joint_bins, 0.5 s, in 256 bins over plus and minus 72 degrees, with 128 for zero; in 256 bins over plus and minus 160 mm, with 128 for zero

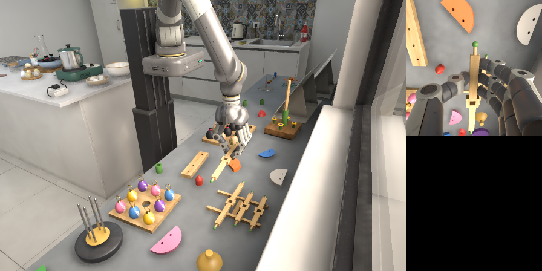R joints 50 47 21 104 -40 35 -23, 522 -306 959, 5 -3 -100, 100 8 5, 11, tips 0 -19 176, 30 15 178, 0 15 178, -30 16 178. Torso joints 921. Base. Camera 840 -1044 1451, -45 76 -48, 87 49 -3

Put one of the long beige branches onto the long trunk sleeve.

119 111 135 145 130 129 131 0 128 128 128 128 128 128 128 128 128 128 128 128 128 128 128 128
